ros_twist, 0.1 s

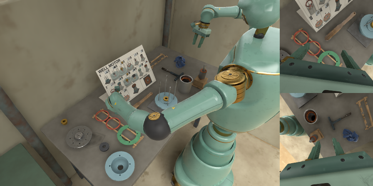R 386 -293 302, 6 16 -98, 95 -32 0, 40. L 495 373 163, 28 -43 -85, -87 -49 -4, 104. Base. Camera 2 835 952, 44 -56 -70, -79 -61 -1

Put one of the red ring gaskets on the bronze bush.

right_twist: {linear: {x: 0.000, y: 0.000, z: 0.000}, angular: {x: 0.00, y: 0.00, z: 0.00}}
right_gripper: {position: 0.040}
left_twist: {linear: {x: 0.044, y: 0.035, z: -0.084}, angular: {x: -0.31, y: -0.16, z: 0.52}}
left_gripper: {position: 0.104}
cmd_vel: {linear: {x: 0.000, y: 0.000}, angular: {z: 0.00}}
